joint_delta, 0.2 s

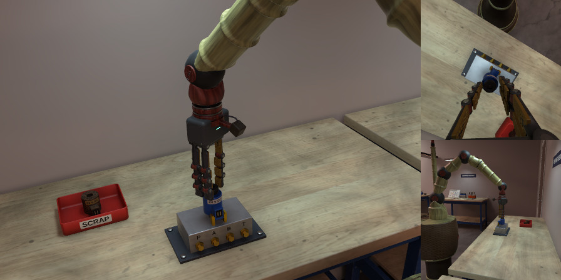R joints 1 19 22 91 1 47 -12, 621 -9 151, 0 1 -100, -18 98 1, 43. Torso joints 250. Camera -47 556 720, 68 -58 -46, -67 -74 -5

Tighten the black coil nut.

R500496503501500496217500
